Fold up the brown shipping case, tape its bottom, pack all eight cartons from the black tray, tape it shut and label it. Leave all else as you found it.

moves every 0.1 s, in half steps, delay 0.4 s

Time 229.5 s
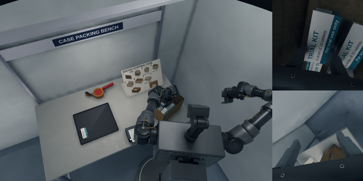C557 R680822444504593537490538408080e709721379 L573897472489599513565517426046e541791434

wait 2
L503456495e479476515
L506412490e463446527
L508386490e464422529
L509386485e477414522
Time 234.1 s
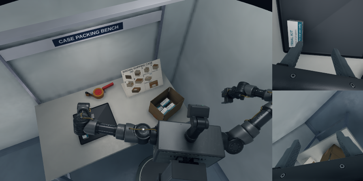C557 R680822444504593537490538408080e709721379 L402878411499600501596500528064e418771363

L498498499500498502500
hold
hold
L507536494
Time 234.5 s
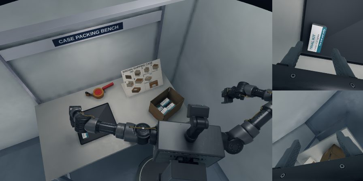C557 R680822444504593537490538408080e709721379 L385880405501600500593499537064e418773367

L511574487
L513590485
L511586485e513548528
L510572489500500500500
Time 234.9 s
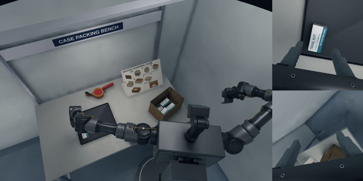C557 R680822444504593537490538408080e709721379 L386882405500600501593500538064e419774368

L504556493
L500546500
L500544500
L500528502
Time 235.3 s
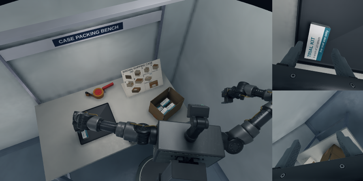C557 R680822444504593537490538408080e709721379 L388898402501600500593500538064e421780373

hold
hold
L500498498500500500474
hold
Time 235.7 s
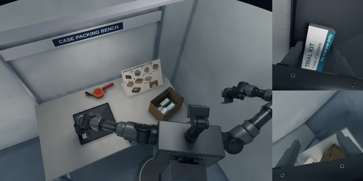C557 R680822444504593537490538408080e709721379 L388909402501600500593499538064e424791378

hold
hold
hold
hold
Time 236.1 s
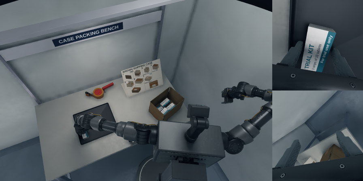C557 R680822444504593537490538408080e709721379 L388908402501600500593499538064e424791378

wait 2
L507454502
L518412506
L539400509500506502500
L565414515500514500500
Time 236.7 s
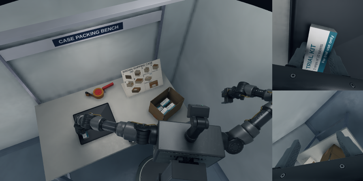C557 R680822444504593537490538408080e709721379 L388908402501600500593500538046e424791378

L586436524502520500500
L596458532502522500500
L603470532500522502500
L606474530500522502500
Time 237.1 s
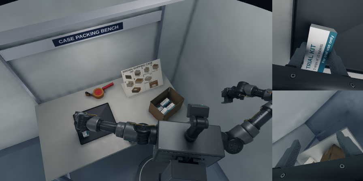C557 R680822444504593537490538408080e709721380 L391895403499600500593500537046e420778370

L608474529502522501500
L609474533502522501500
L609472535502522501500
L609474535500522502500
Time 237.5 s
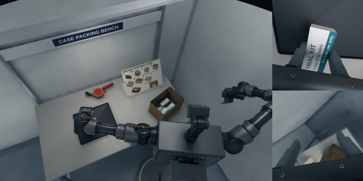C557 R680822444504593537490538408080e709721379 L410885409498600502597501522046e418772364

L607474532500520502500
L606470530500520502500
L604466528500522502500e523500570
L602464529500522502500
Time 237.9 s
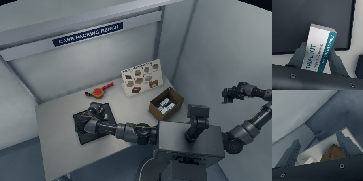C557 R680822444504593537490538408080e709721379 L433879415497600504600503507046e418772367

L600464531501522504500
L602468529501522504500
L602470531501522504500
L605470532500522502500e571478604
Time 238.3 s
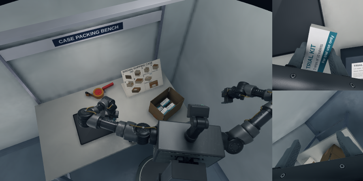C557 R680822444504593537490538408080e709721379 L457872423496600506599505489046e424774383

L606470530499522502500e582458610
L606470528501520504500e594450607
Re500500500 L610468527501520504500e602452598
L610466529501520504500e610446588
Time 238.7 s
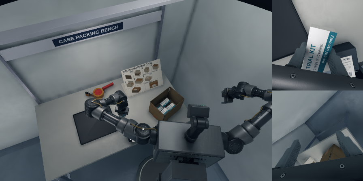C557 R680822444504593537490538408080e709721379 L476866428494600507597508476046e431774397

L606470530499520502500e615452575
L605476532500520502500e612464561
L605482534501520504500
L607484533501522504500
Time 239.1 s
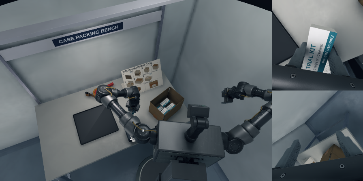C557 R680822444504593537490538408080e709721379 L498860435493599509592510462046e450765419

L607490532501522504500
L606494530501524504500
L606496530501524504500e616482521
L607494532501524504500e625472513
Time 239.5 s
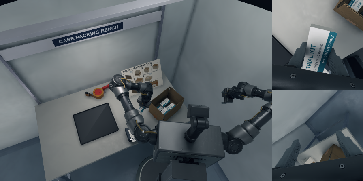C557 R680822444504593537490538408080e709721379 L523854442491599510584513447046e479756436

L607492533501522504500e614478505
L602494531501520504500e603494499
L564498519500512502500
L525498508
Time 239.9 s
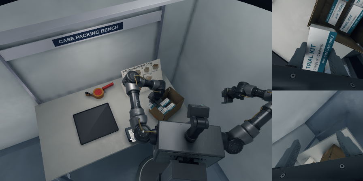C557 R680822444504593537490538408080e709721379 L542853448490599511575515435046e497755440

hold
hold
hold
hold
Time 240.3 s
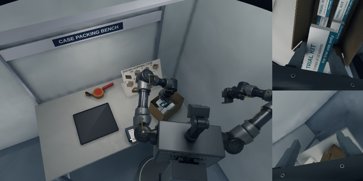C557 R681823444504593537490538408080e709721379 L562852454488598513565517426046e518753440

L500542502
L497584505
L492606508
L490600511
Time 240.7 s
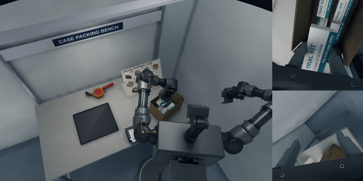C557 R680822444504593537490538408080e709721379 L562852454489599513565517426046e518753440

L490602511
L492598510
L495592512e506580492
L496584509e503576489
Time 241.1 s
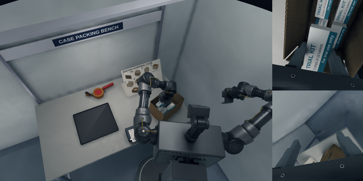C557 R681822444504593537490538408080e709721379 L561866455489599513565517426046e519763441

L496562507
L495542505
L497532503
L499528502500500500514e501526494
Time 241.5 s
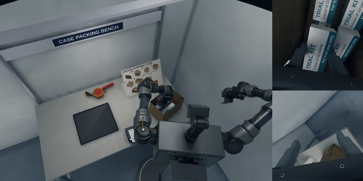C557 R680822444504593537490538408080e709721379 L560886458489599513565517426046e521779441

L498518500500500500511e495522495
hold
hold
hold
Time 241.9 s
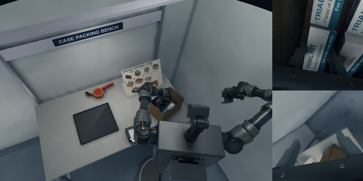C557 R680822444504593537490538408080e709721379 L559897459489599513565517426046e522788439

L500514498
hold
hold
hold
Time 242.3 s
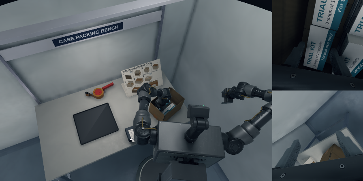C557 R680822444504593537490538408080e709721379 L559898459491599512565515426056e520790439

hold
hold
L504474493501500506504
L509436485501500504500
L519432483495500495500
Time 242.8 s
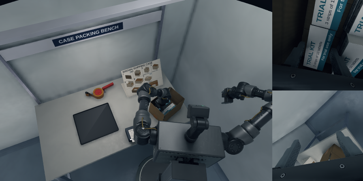C557 R680822444504593537490538408080e709721379 L559897459491599512565515426056e520790439

L524456473485500487500
L529480468477500483500
L533490467474500480500
L534498469474500478500
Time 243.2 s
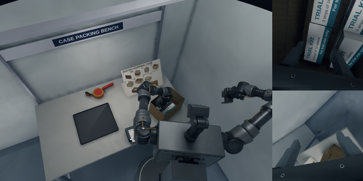C557 R681823444504593537490537408080e709721379 L560890458490599512565515426060e520786440

L532506472476500479500
L525528477484500485500
L517550484
L510550489
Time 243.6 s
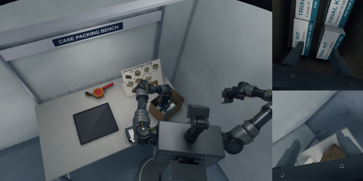C557 R680822444504593537490538408080e709721379 L568886450505600494565492425060e514784440

L505538495
L500522500
hold
L500500500
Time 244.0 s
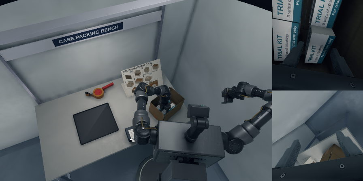C557 R680822444504593537490538408080e709721379 L571894447512598487565482426060e515791439

hold
hold
L500500500500500500478
hold
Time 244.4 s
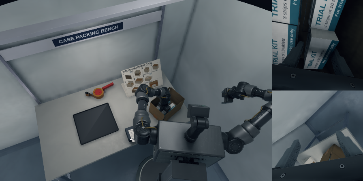C557 R680822444504593537490538408080e709721379 L572896447512598487565483426060e516793438

hold
hold
hold
hold
L498498499
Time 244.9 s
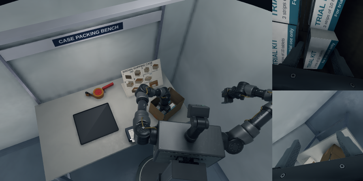C557 R680822444504593537490538408080e709721379 L572896447512598487565483426058e516793438

L493494496
L492496492497500503500
L492502492492500510500
L495508495487500515500
L498508499487500515500
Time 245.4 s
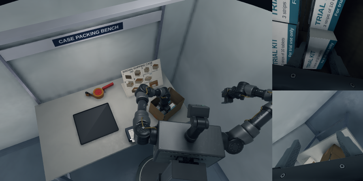C557 R680822444504593537490538408080e709721379 L571896446512598487565483426049e516793438

L500510500487500515500
L500510500487500515500
L500508500487500515500
L502506501489500515500
